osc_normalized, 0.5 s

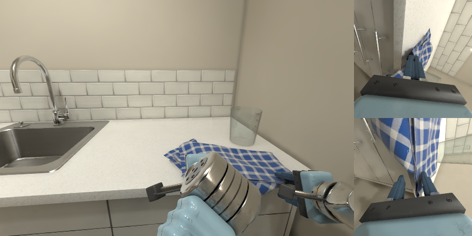R 306 416 900, 6 87 -49, 3 49 87, 44. L 50 432 942, 3 85 -53, 2 53 85, 3. Camera -21 94 1201, 9 95 -29, 100 -9 0

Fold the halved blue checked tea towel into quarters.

[0.015, -0.002, -0.001, 0.000, 0.000, 0.000, 0.07, 0.000, 0.000, 0.000, 0.000, 0.000, 0.000, 0.87]
